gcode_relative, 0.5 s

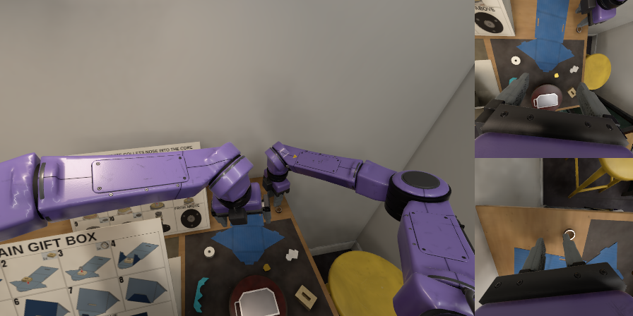R 563 -347 34, 1 -4 -100, -100 -4 -1, 36. L 406 -160 222, 13 -26 -96, -38 -90 19, 94. Base. Camera 129 -31 663, 72 -28 -64, -36 -93 0

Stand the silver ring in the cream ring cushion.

T1 G91 G1 X-15.9 Y3.1 Z-20.1 A1.1 B0.0 C0.2 S35.9
